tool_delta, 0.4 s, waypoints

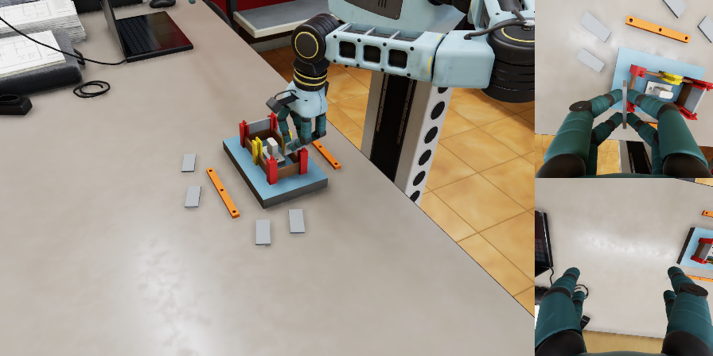R -211 367 1138, 0 100 0, 58 0 -82, 112, tips 19 -66 131, 19 66 131, -19 66 131, -19 -66 131. L 52 532 723, -11 99 5, -60 -11 79, 1, tips 19 9 130, 19 -8 131, -19 -7 131, -19 10 130. Camera 680, -1 66 75, 100 2 0

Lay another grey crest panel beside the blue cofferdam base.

R500500500500500500500t500500500r500500500 L489445542475515450499t500490496i500516493m500516493r500485493
